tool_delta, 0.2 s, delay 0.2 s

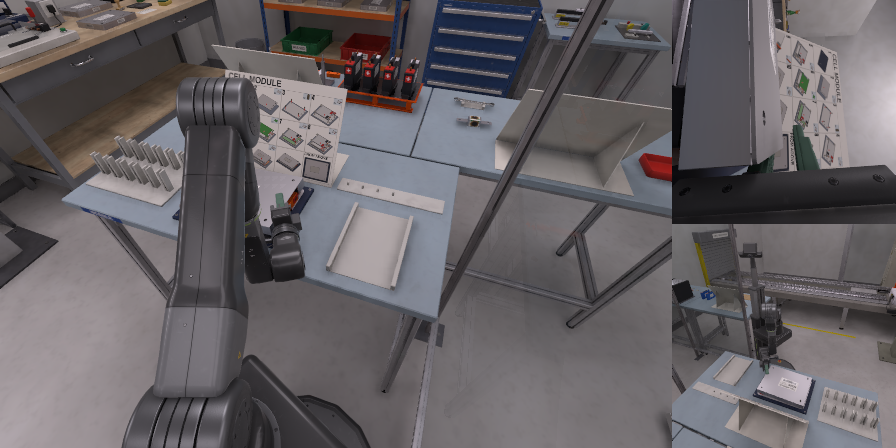R -157 604 635, -21 3 98, -6 -100 2, 20. Base. Head -50 48. Camera 667, 0 74 67, 100 0 0

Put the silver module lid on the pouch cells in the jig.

R502501503499500500480 B500500500 E500500
